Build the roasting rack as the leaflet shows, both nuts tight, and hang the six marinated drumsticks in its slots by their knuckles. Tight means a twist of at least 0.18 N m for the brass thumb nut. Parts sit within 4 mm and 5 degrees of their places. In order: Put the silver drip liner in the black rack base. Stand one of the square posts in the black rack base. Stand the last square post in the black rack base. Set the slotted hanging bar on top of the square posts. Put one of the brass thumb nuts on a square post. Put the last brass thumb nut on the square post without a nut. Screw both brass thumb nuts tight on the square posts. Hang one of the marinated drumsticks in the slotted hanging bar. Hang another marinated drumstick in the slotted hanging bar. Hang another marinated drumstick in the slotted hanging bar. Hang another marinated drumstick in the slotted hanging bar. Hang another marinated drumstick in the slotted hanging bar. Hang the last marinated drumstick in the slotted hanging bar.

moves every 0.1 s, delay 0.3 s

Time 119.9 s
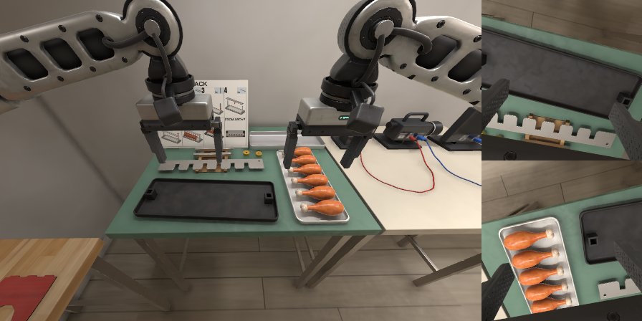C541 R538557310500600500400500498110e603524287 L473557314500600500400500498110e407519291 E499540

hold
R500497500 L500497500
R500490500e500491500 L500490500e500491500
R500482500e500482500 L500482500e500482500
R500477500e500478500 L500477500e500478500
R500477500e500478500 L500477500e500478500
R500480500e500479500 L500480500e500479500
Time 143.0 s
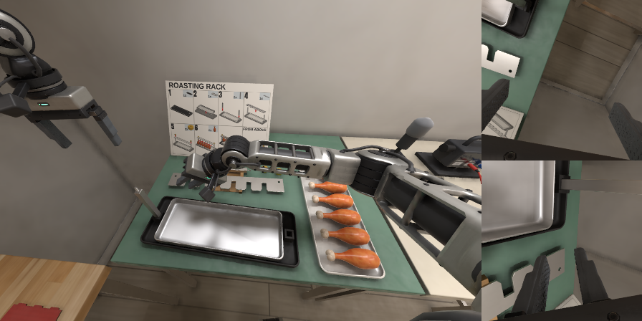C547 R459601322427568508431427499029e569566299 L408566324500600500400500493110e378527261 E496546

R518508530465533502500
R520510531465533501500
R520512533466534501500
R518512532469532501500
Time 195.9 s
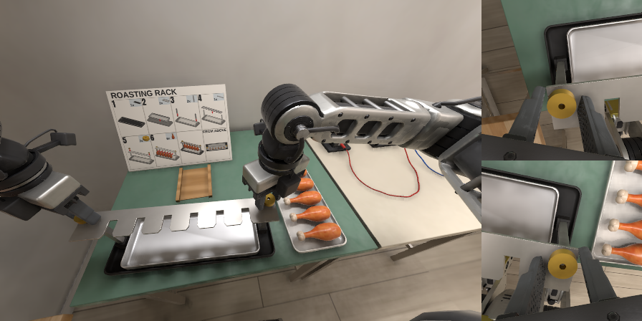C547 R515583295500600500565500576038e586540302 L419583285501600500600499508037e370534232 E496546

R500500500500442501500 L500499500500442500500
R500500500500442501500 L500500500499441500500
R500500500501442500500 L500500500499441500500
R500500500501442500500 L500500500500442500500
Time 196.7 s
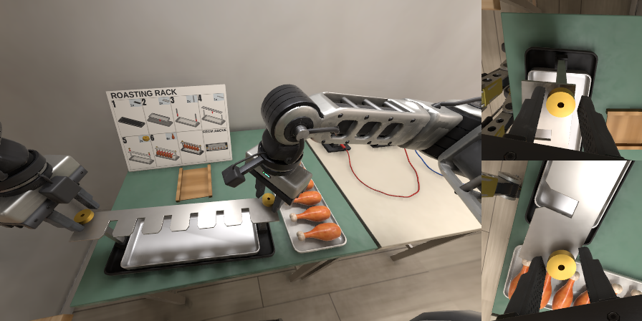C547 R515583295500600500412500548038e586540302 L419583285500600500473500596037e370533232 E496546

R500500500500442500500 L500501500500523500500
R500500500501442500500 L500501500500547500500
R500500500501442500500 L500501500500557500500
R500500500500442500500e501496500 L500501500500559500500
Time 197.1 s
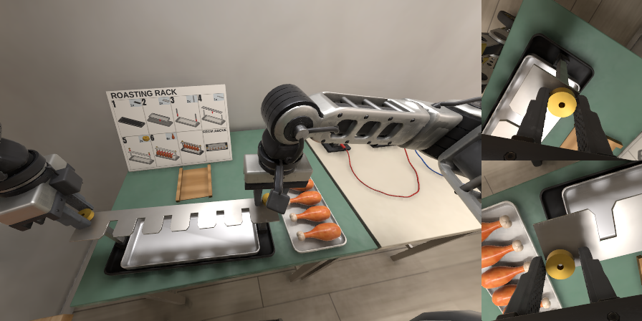C547 R515583295500600500407500462038e586540302 L419583285500600501478499598028e370533232 E496546

R500500500500442500500 L500501500500559500500
R500500501500446500482 L500501500500558500500
R500500501500466500500 L500501501501558500500
R500500500500488500500 L500501501501559500500
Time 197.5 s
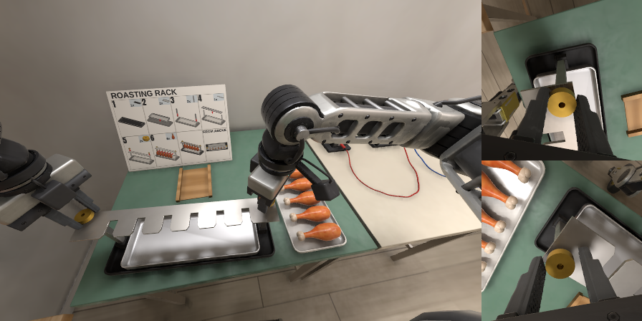C547 R515584295500600500460500408038e586539302 L419583285501600500553500585028e370534232 E496546

L500501500501559500500
L500500500500558500500
L500500500500558500500
L500501501500558500500
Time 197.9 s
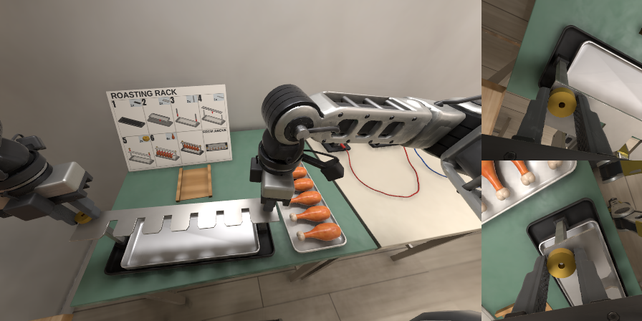C547 R515584295500600500490500401028e586539302 L419583285500600500599500512028e370534232 E496546

L500501500501559500500
L500501500501559500500
L500500500500558500500
Re500500501 L500500501500558500500e500497501
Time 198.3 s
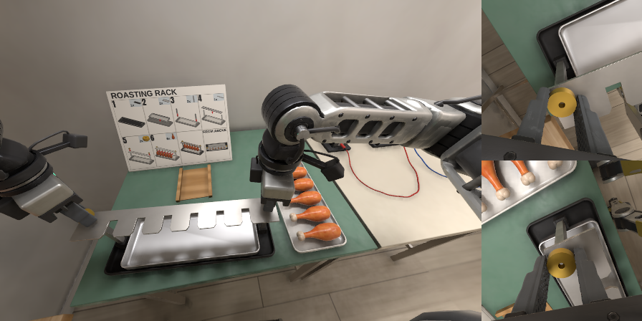C547 R515584295500600500490500401028e586539302 L418583285500600500572500431028e370534232 E496546

L500500501500558500500
L501500500500554500500
L501500500500534500500
L500500500500512500500
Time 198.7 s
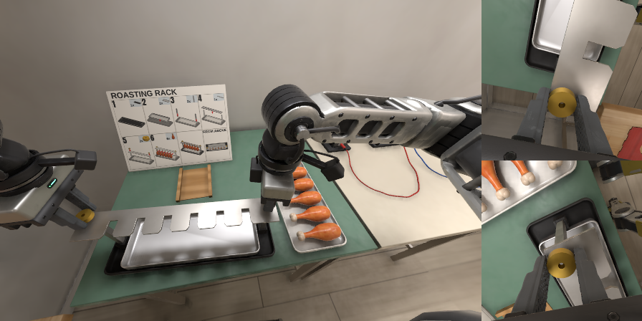C547 R515584295500600500489500401028e586539302 L418583285500600499482499402028e370533232 E496546

hold
hold
L500500500501525499500
L500500500501550499500
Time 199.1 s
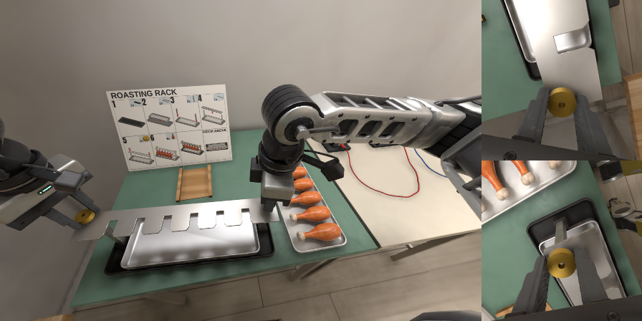C547 R515584295500600500489500401028e586539302 L419583285500600499463499407028e370534233 E496546

L501500500500557500500
L501500501500558500500
L500500501500558500500
L500501500501558500500
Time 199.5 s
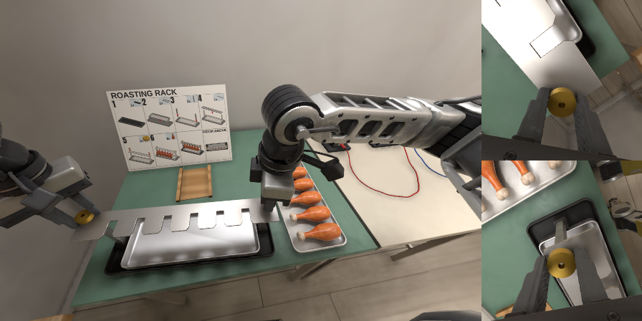C547 R515584295500600500489500401028e586539302 L419583285500600500418500443028e370534232 E496546

L500501500501559499500
L500501500500555500515
L500500500500533500509
L500500500500511500500
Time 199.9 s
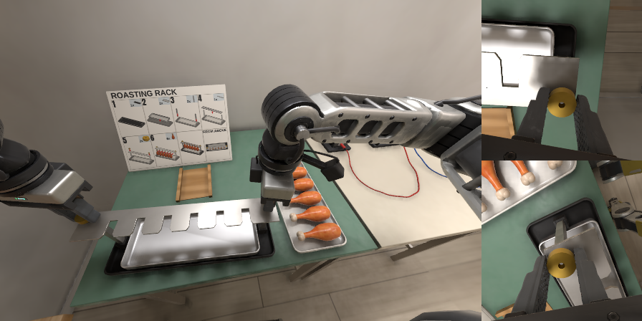C547 R515584295500600500489500401028e586539302 L419583285500600500408500538029e370534232 E496546

L500500500500502500500
L500500500500496500500
L500500500500475500500
L500500500500453500500
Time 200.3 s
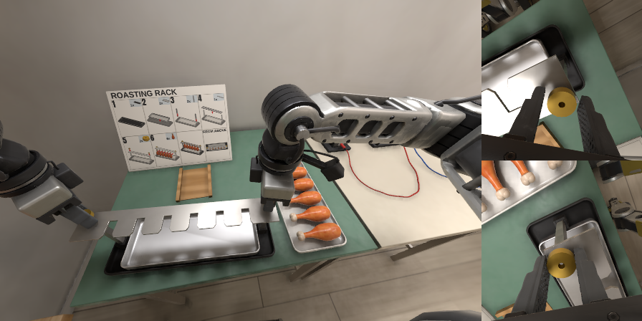C547 R515584295500600500489500401028e586539302 L419583285500600500417500555037e370534232 E496546

L500500500500444500500
L500500500500442500500
L500500500500441500500
L500500500500442500500
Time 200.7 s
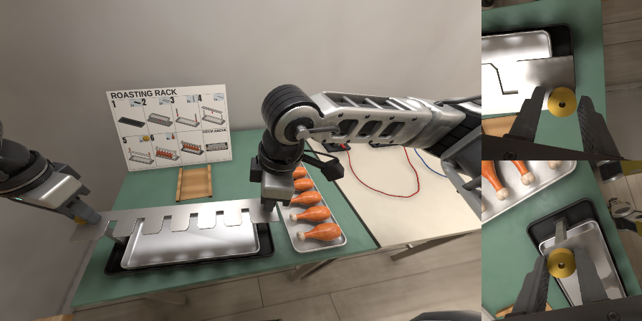C547 R515584295500600500489500401028e586539302 L419583285500600500400500501037e370534232 E496546

L500500500500442499500
L500500500500441499500
L500500500499441500500
L500500500499442500500
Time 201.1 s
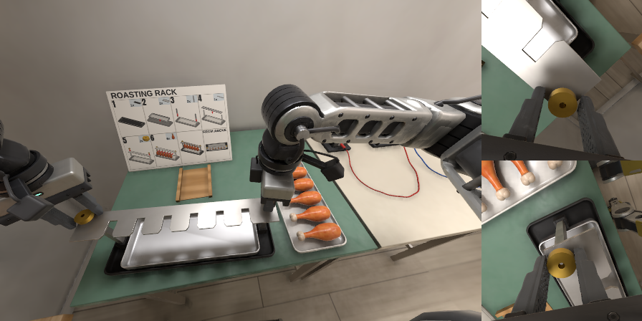C547 R515584295500600500489500401028e586539302 L419583285500600500437500423037e370534232 E496546

L500500500500442500500
L500500500500442500500
L501500500500442500500e499496501
L500500500500442500500
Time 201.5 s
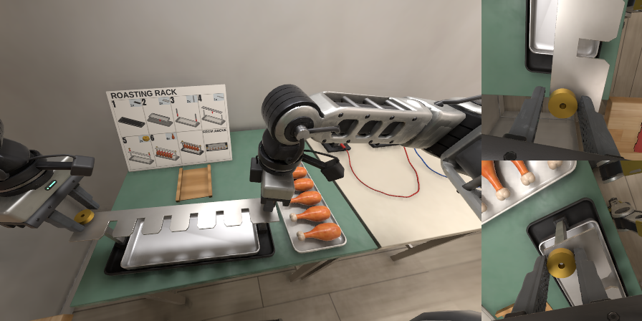C547 R515584295500600500489500401028e586539302 L419583285501600500531500405037e370534232 E496546

L500500500500442500500
L500501500500442500500
L500500500500442500500
L500500500500441500500
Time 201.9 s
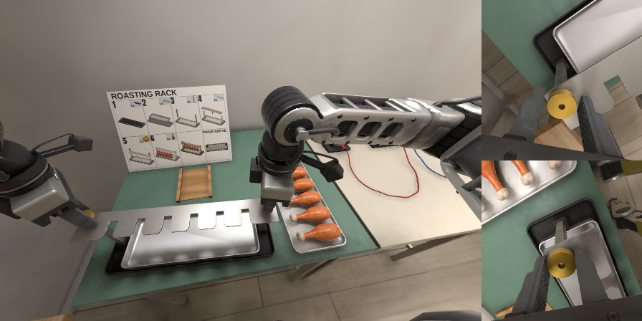C547 R515584295500600500489500401028e586539302 L419584285501600500589499454037e370534232 E496546

L500500500500441500500
L500500500499442500500
L500500500499442500500
L500500500500442500500
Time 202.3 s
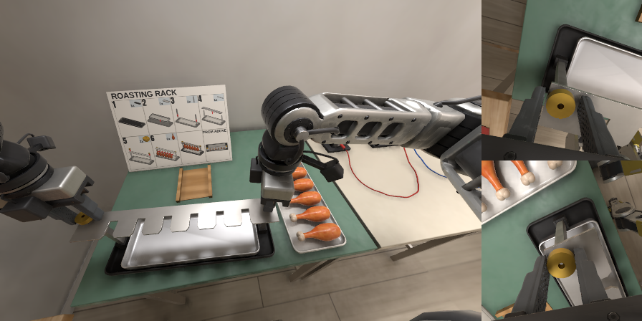C547 R515584295500600500489500401028e586539302 L419584285501600501592499540037e370534232 E496546

L500500500500442500500
L500500500500442500500
L500500500499442500500
L500500500499446500482
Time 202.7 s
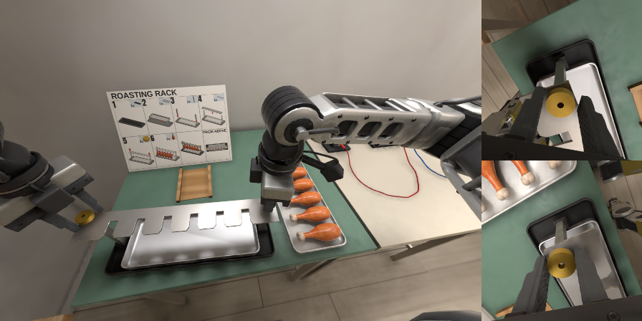C547 R515584295500600500489500401028e586539302 L419584285500600501527499596037e370534232 E496546

L500500500500466500500
L500500500500488500500
hold
R500500500500504500500 L500500501500504500500
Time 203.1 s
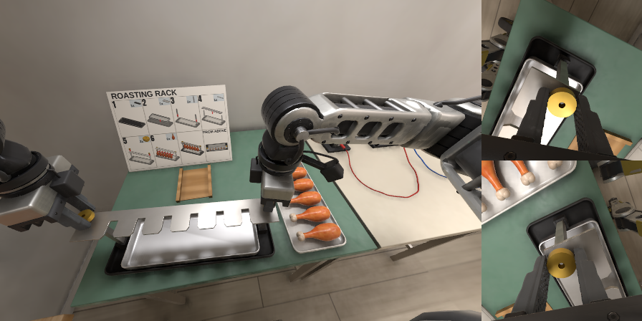C547 R515584295500600500489500401028e586539302 L419584285500600500456500590028e370534232 E496546

R500500500500523500500 L500500500500523500500
R500500500500543500500 L500500500501544500500
R500500500500552500500 L500500500501553500500
R500500500500554500500 L500500501501554500500
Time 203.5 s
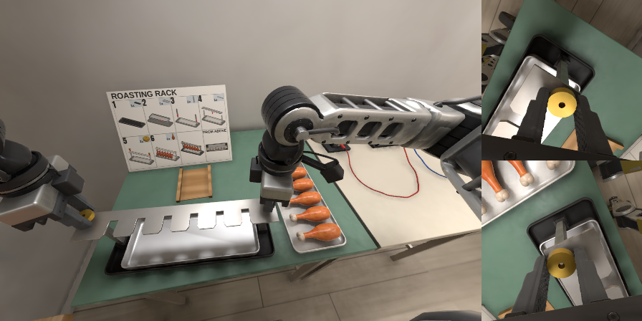C547 R515584295500600500474500403028e586539302 L419584285500600500468500595028e370535232 E496546

R500500500499555500500 L500500501501555500500
R500500500499555500500 L500500501501555500500
R500500500499555500500 L500500501501554500500
R500500499499555500500 L500500501501554500500
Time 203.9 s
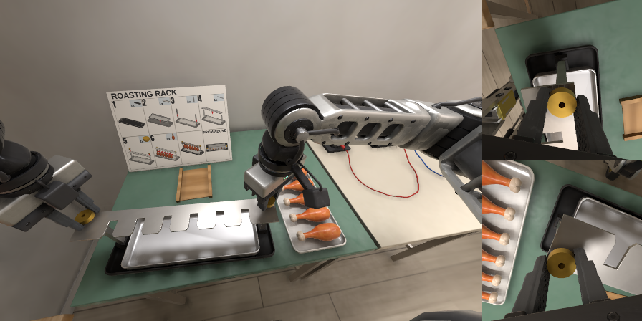C547 R515584295500600500412500452028e586540302 L419584285500600500547500588028e370535232 E496546

R500500499500554500500 L501500500501555500500
R500500500500554500500e501499500 L501500500500555499500
R500500500499555500500 L500500500500555499500e499496500
R500500500499555500500 L500500500500555500500
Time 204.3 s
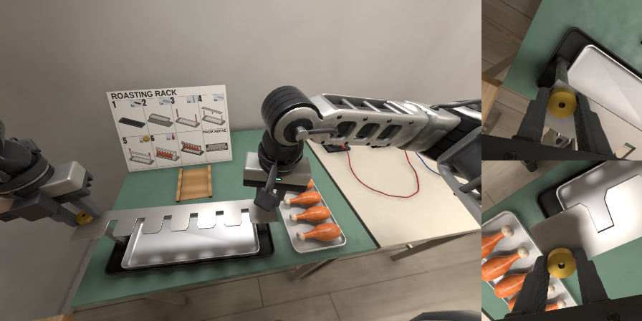C547 R515584295500600500405500533028e586541302 L419584285500600500597500524028e370535232 E496546

R500500500500555500500 L501500500501554500500
R499500499500555500500 L501500500500554500500
R499500499499555500500 L500500500500555500500
R499500500499554500500 L500500500500555499500
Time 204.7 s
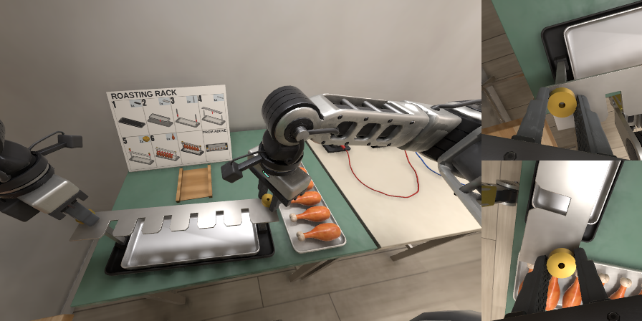C547 R515584295500600500461500592028e586541302 L419584285500600500583500445028e370534232 E496546

R499500500499555500500e500498500 L500500500500555500500
R499500500500556500500 L500500500500555500500
R500500500500555500500 L500500500500555500500
R500500499500555500490 L500500500500555500500
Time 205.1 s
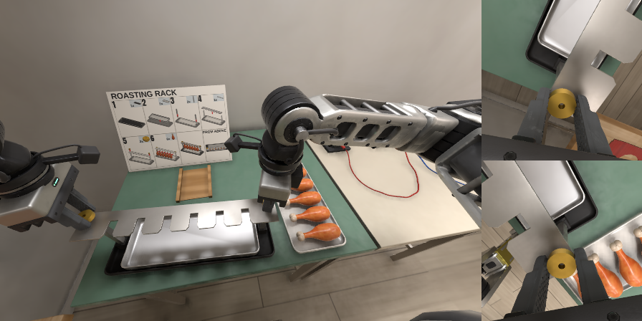C547 R515584295500600500551500586028e586541302 L419584285500600500505500400027e370534232 E496546

R500500500500556500500 L499500500500556500500
R499500500499552500500 L499500500500553500500
R500500500499535501490 L500500500500535500500
R500500500500517500500 L500500500500516500500
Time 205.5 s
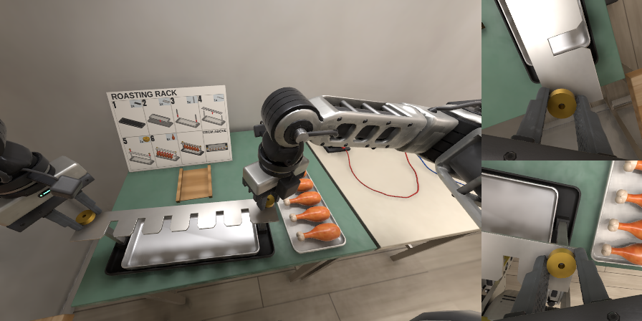C547 R515584295500600501595500531028e586542302 L419584285500600500438500422028e370534232 E496546

L500500500500506500500
R500500500500502500500 L500500500500503500500
hold
hold
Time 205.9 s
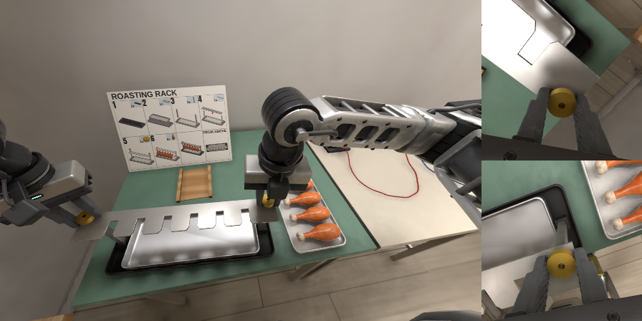C547 R515584295500600500600500498028e586542302 L419584285500600500416500446028e370534232 E496546

hold
hold
R500498500500500500517 L500497500500501500518
hold
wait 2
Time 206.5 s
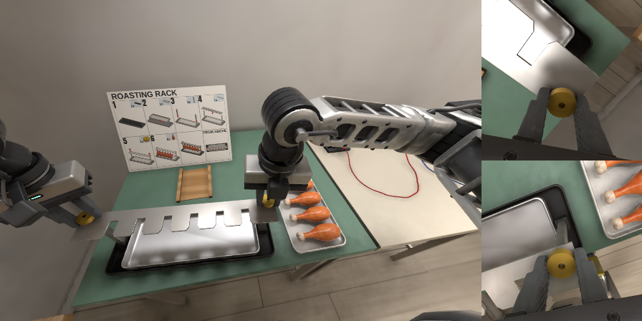C547 R515584295500600500600500498045e586542302 L419584285500600500415500447042e370534232 E496546

hold
hold
R504492501500504500497e505490499 L499492501
R511478502500509500500e512475497 L495478503
R525481504500522500500e527480488 L483472508
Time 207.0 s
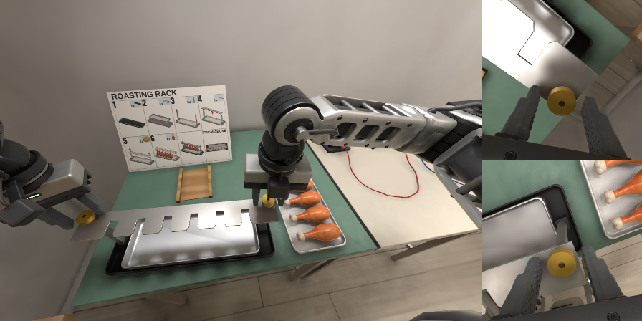C547 R515584295500600500600500498045e586542302 L419583285500600500415500447046e370534232 E496546

R544500506500539500500e545496472 L466477517
R553521508499550500500e553508460 L454483523
R552535508499553500500 L449485525
R548543507500553499500 L449487524
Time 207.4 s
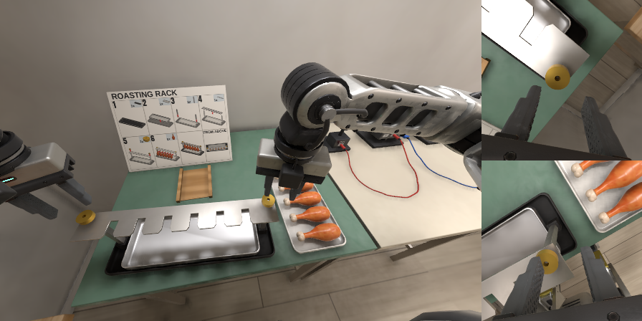C547 R527579297499600501593501463042e598536295 L411574289501600500415500447046e370533232 E496546

R546546506500553499503 L454489522
R544544506500551500500 L467492516
R540540506500546500497 L485496508
R529529504500533499500
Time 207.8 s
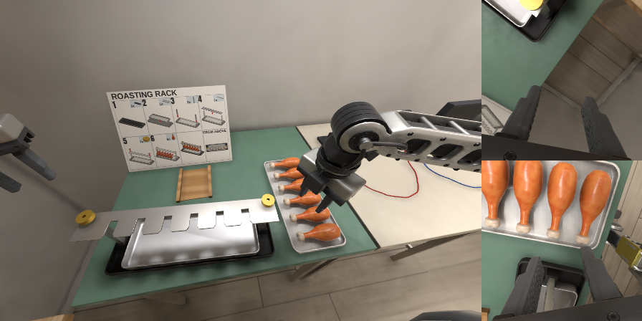C547 R548597300500600500537500407043e616542276 L389568300501600500415501447046e370533233 E496546

R513513502500515499500
hold
R500500500
hold
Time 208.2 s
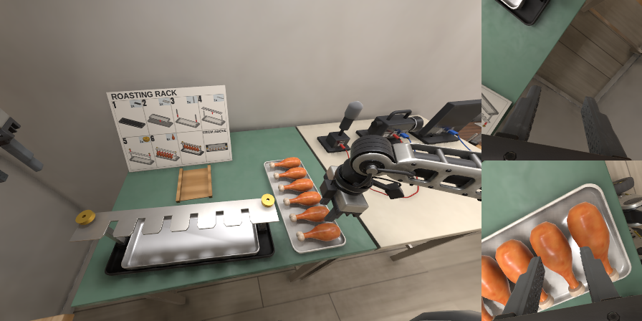C547 R561609302500600500488500401040e622543266 L385566302500600500415500447046e370533235 E496546

hold
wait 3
R499501500 L500501500
R499502501 L500502500
hold
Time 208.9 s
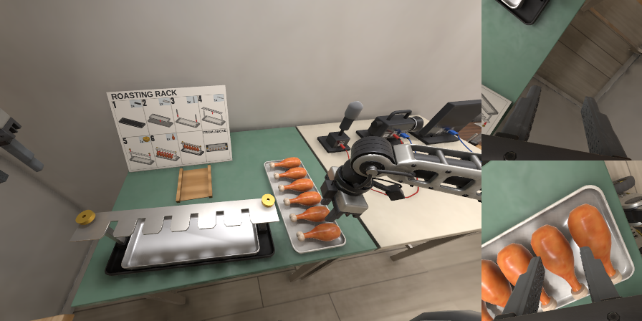C547 R561609302500600500488500401040e622543266 L385567302500600500415500447046e370533235 E496546

hold
hold
B496500507
B486500521
R499497499 L499497499 B473499538
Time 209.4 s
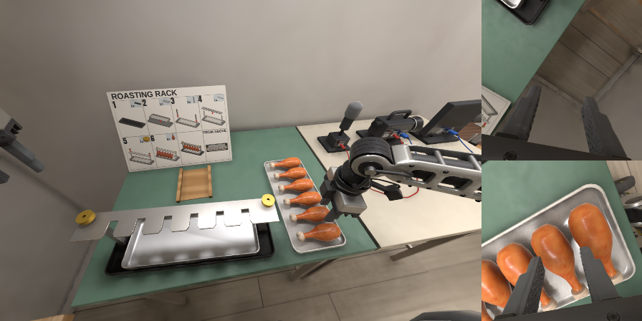C547 R560610302500600500488500401040e622543266 L385567302500600500415500447046e370533234 E496546

L498497497 B464498552
B459498560
R500500500 L500500499500499500500 B459498560
B464498552
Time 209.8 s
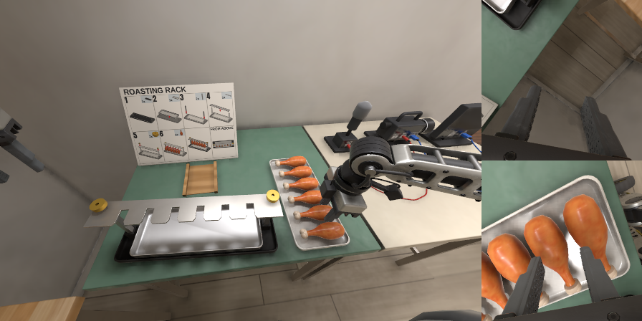C547 R560609302500600500488500401040e621543266 L385567302500600499415500447046e370533229 E496546

B473499540
B484499523
L501501503
R501503501 L502503503
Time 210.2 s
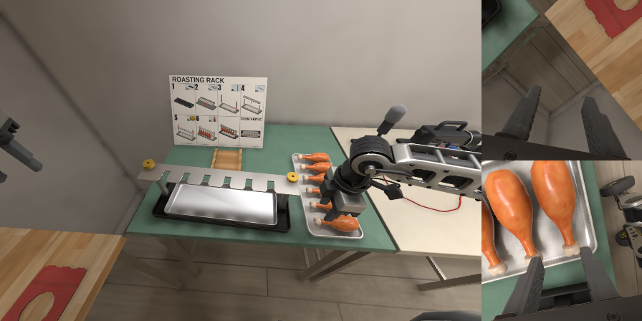C546 R560609303500600500488500401040e622543267 L385566302500600500416500447046e370533235 E496546

L501503502
L499501500500501500500
hold
hold
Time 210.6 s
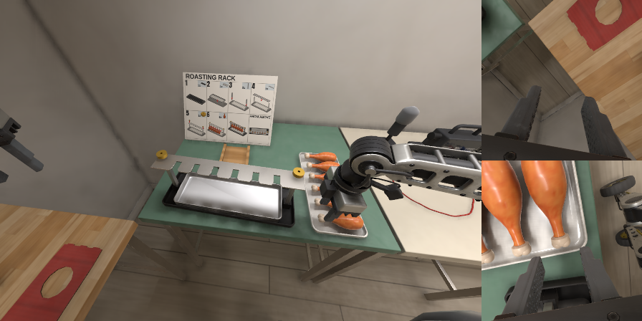C547 R560610302500600500488500401040e622543266 L385567302500600500415500447046e370533234 E496546

hold
R500515500
R501528499500499500500
R501522499
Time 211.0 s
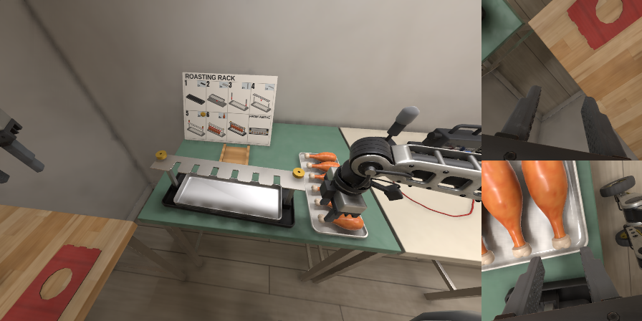C547 R560610302500600500488500401040e622543266 L385567302500600500415500447046e370533234 E496546

hold
hold
hold
hold
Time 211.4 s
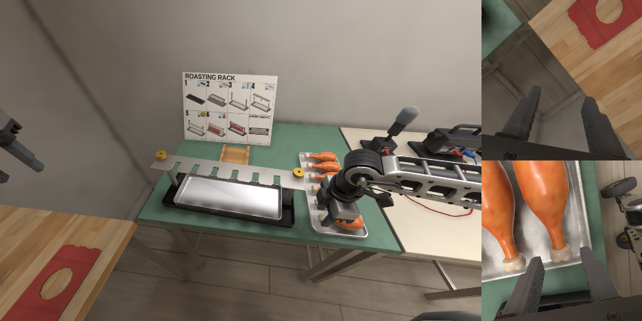C547 R561618302500600500489500401040e621546266 L385567302500600500415500447046e370533234 E496546

hold
R500500501
hold
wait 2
R500508500500500500497
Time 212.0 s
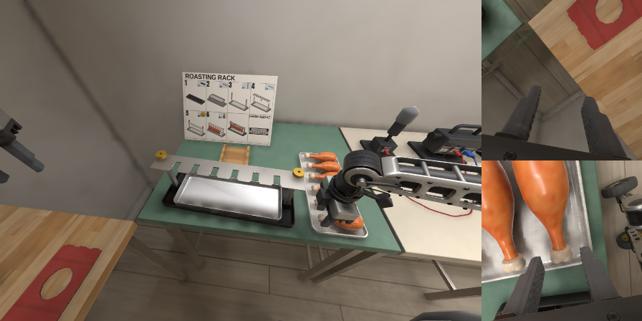C547 R561618302500600500489500401040e621546266 L385567302500600500415500447046e370533234 E496546

R500516499
R500512499500500500497
hold
R500500500501500500497
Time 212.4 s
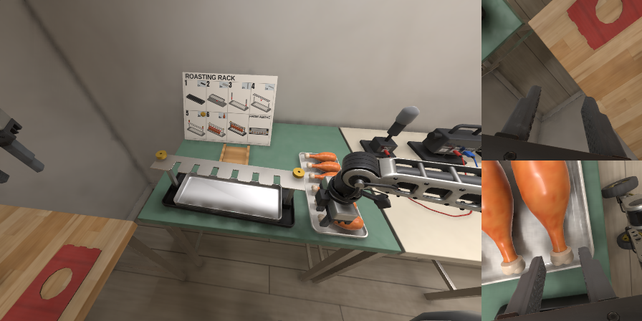C547 R561621302500600500489500401037e621547267 L385567302500600500415500447046e370533234 E496546

hold
R500500500500500500497
hold
R500500500500500500497
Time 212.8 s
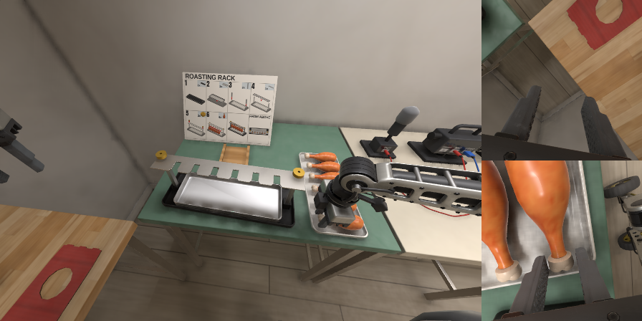C547 R561622302500600501489501401028e621548266 L385567302500600500415500447046e370533234 E496546

hold
R500500500500500500497
R500497500
R501483500
